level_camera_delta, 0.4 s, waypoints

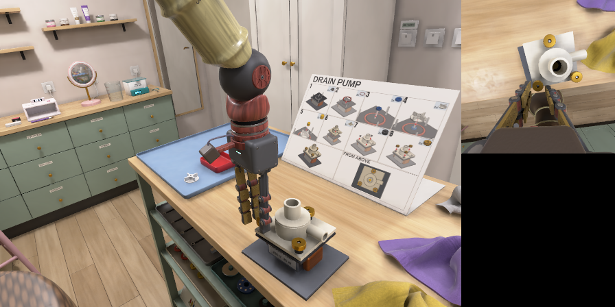R 15 364 478, 1 100 0, 49 0 -87, 32. Camera 466, -4 42 91, 99 11 0

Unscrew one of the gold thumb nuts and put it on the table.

R500500510501615500500
